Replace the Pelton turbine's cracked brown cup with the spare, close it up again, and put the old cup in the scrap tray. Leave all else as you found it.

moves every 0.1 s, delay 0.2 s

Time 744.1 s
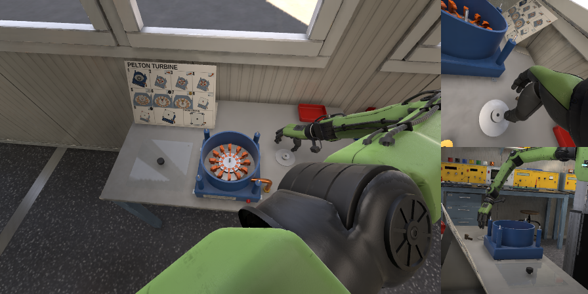C557 R572671360501600501428500569055t515512625i524582626m507582626r490541566e603563304 E463557

R506504495499501500500
R502502498499501500500
hold
R500499500
hold
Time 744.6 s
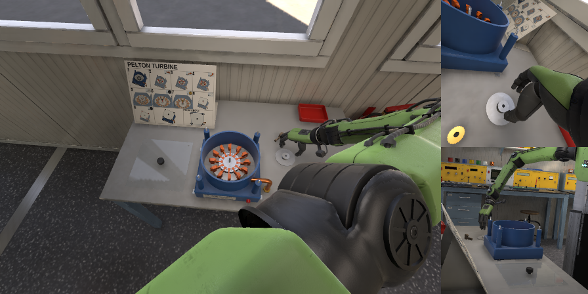C557 R575672357500600499429500571057t515511625i524583626m507583626r490541566e603565302 E463557

R500500499
R499504500e500505499
R499513500e500513500
R500521500e500521499
R500526500e501526497
R500526501e501526497
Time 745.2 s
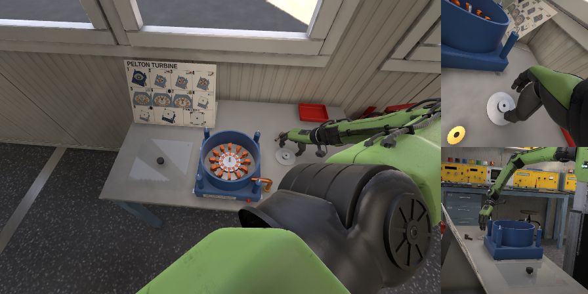C557 R575672357500600499429500571057t515511625i524583626m507583626r490541566e604566302 E463557

R499523501e500523500
R500517501e499517503
R500508501
hold
R500500499m499501500
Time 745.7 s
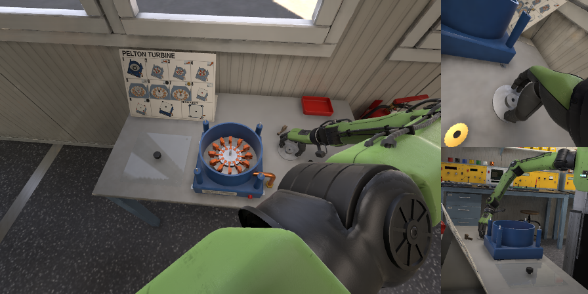C557 R575672357500600499429500571057t515511625i524583626m507583625r490541566e603565302 E463557

hold
hold
Rt500504500i500496500m500496500
Rt500505500i500495500m500495500
Ri500495500m500495500
Rt500504500i500495500m500495500
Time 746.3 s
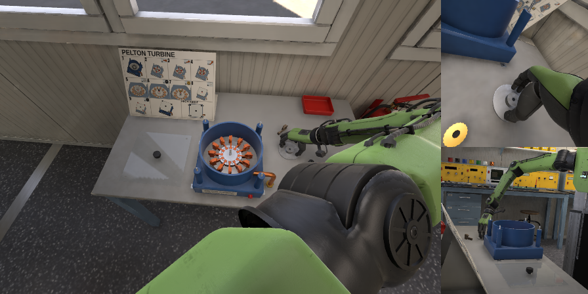C557 R575672357500600500429500571051t515514625i524579626m506580625r490541566e603565302 E463557

Rt500504500i500494500m500495500
Rt500504500i500494500m500495500
Rt500504500i500494500m500495500
Rt500505500i500494500m500495500
Rt500505500i500494500m500495500
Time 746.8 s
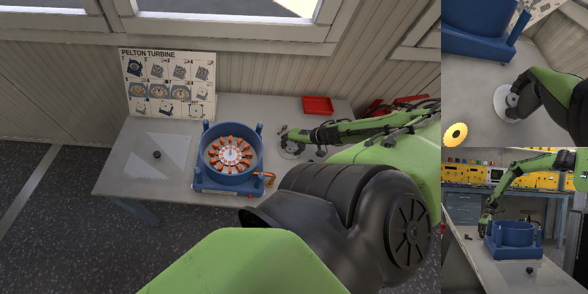C557 R575672357500600500429500571037t515520625i524571626m506572625r490541566e603565302 E463557

Rt500505500i500494500m500495500
Rt500505500i500493500m500495500
Rt500502499i500498499m500499499
Rt501510497i499495498m500497498r500500499
Rt501519495i498492497m500493497r500500497
Rt502523494i498489497m500490497
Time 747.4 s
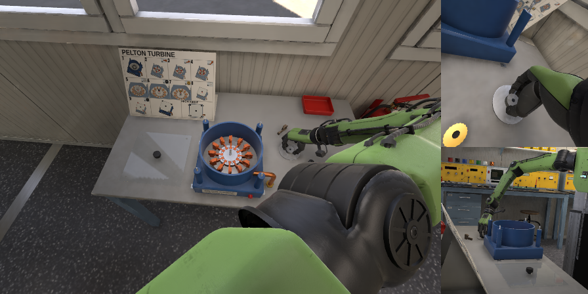C557 R575672357500600500429500571028t515524624i524565626m506567625r490541566e603565302 E463557

Rr500500497
Ri498488496m500490496r500500497
hold
Rr500500497
hold
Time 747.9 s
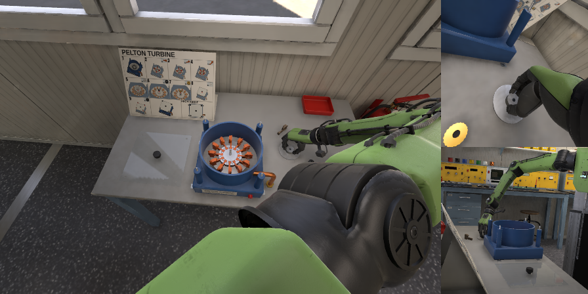C557 R575673357500600500429500571025t515525624i524564625m506567625r490541561e603565302 E463557

R499495500r500501497e500495500
R499487500e500487500
R500478499e499479502
R500473499r500501498e499475503
R500472499e499474503
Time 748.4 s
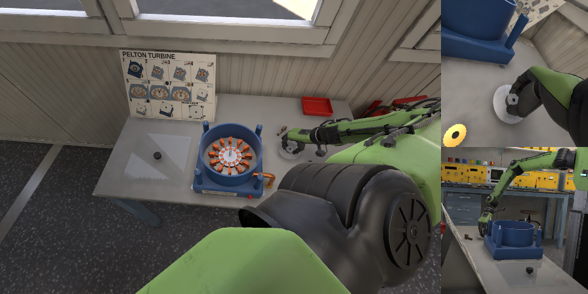C557 R575672357500600499429501571025t515525624i524564625m506567625r490542557e603564302 E463557

R500475499e500477500
R500482499e501483497
R500491498
hold
hold
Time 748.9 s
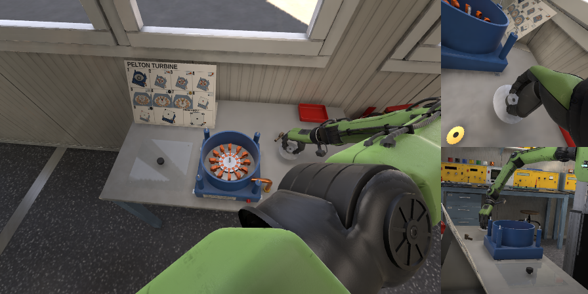C557 R575673357500600499429500571025t515525624i524564625m506567625r490542556e603565302 E463557

hold
hold
R498498502
R497496505
R495494509501500500500
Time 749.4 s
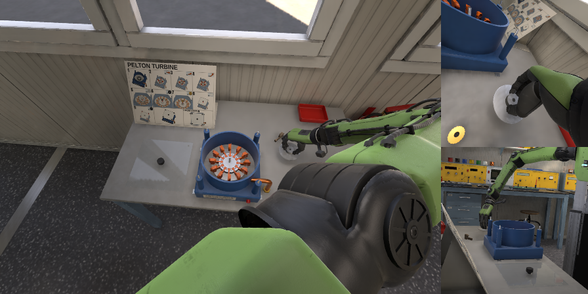C557 R575672357500600499429500571025t515525624i524564625m506567625r490542556e603565302 E463557

R494491513
R491488516501499501500
R488485518501499501500
R486484519502499501500
R485483520502498500500
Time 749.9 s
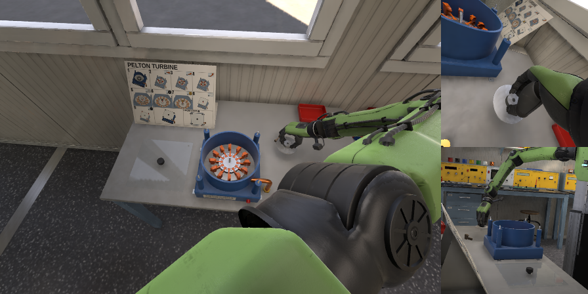C557 R572668363499600501429499570025t515525624i524564625m506567625r490542556e602562305 E463557

R486483519502498500500
R485483518501498501500
R484483516501498501500
R483483515501498500500
R483484514501498500500
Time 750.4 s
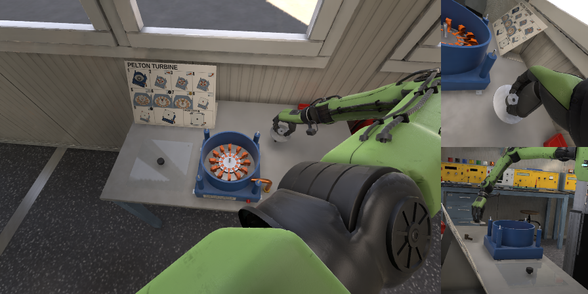C557 R563659374498600503426496567025t515525624i524564625m506567625r490542556e597556313 E463557

R482483514501498501500
R481483512501497501500
R480484510501497500500
R480485509501497500500
R480486507501497500500
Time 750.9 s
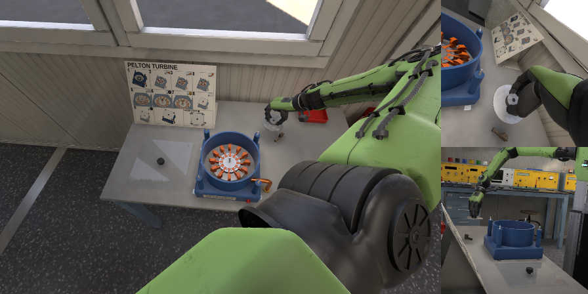C557 R554650381498600505423495564025t515525624i524564625m506567625r490542556e593549319 E463557

R479487505501496500500
R478487503501495500500
R477488501500495500500
R476489499500496499500
R475490496500495499500
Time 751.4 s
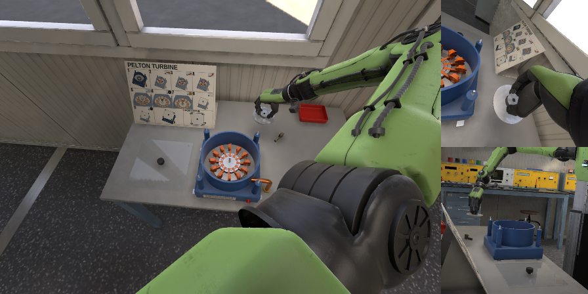C557 R543643384497600506419494558025t515525624i524564625m506567625r490542556e588543324 E463557

R476491493500495499500
R477493491500495500500
R477494490500495500500
R478495488500494499500
R479496486499494499500
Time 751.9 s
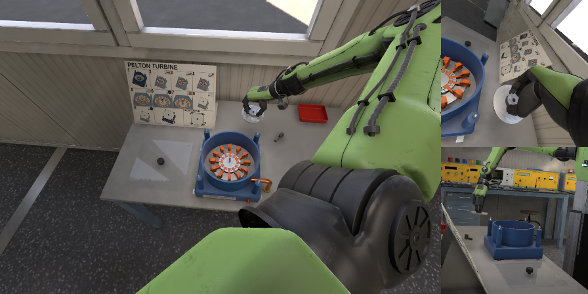C557 R530639380498600506414496551025t515525624i524564625m506567625r490542556e583538328 E463557

R481498483499495499500
R483500481499495499500t503522493i499490497r500501500
R486501480499495499500
R487501480499495499500
R487501480499495500500
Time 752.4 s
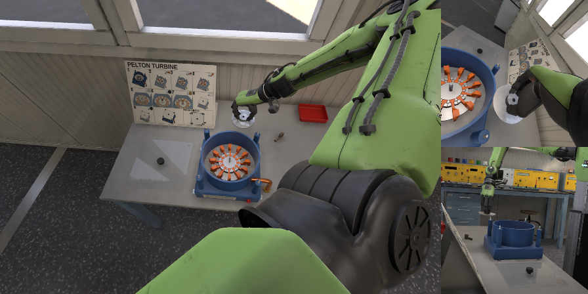C557 R521638371500600504409498542025t516526624i524564625m506567625r490543556e579534330 E463557

R488501480499496500500
R490502481499496500500
R492503481499496500500
R493503481499496500500
R493503480499497500500
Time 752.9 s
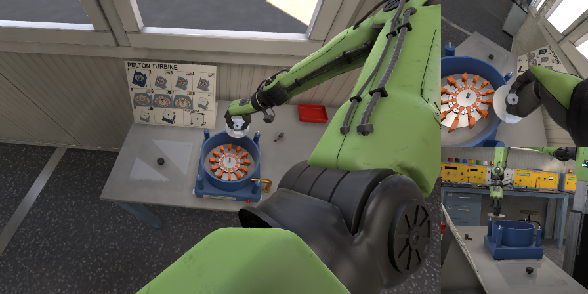C557 R515640361500600503406499535025t516526624i525565625m506567625r490543556e578534331 E463557

R494503481499497500500
R495503482499497500500
R495502482499497500500
R495502482499497500500
R496502483
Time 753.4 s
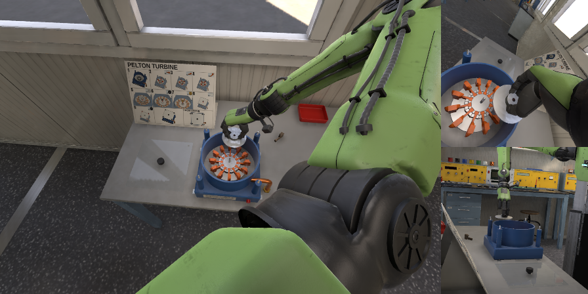C557 R512641351500600501404500529025t516526624i525565625m506567625r490543556e578535331 E463557

R496501484499498500500
R496500485499498500500
R496500486499498500500
R497500488500498500500
R498500491500498500500
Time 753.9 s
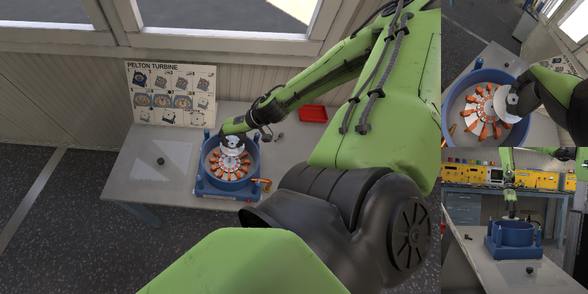C557 R510642343500600500403501525025t516526624i525565625m506567625r490543556e578536331 E463557

R499500493
R499500495
hold
hold
hold
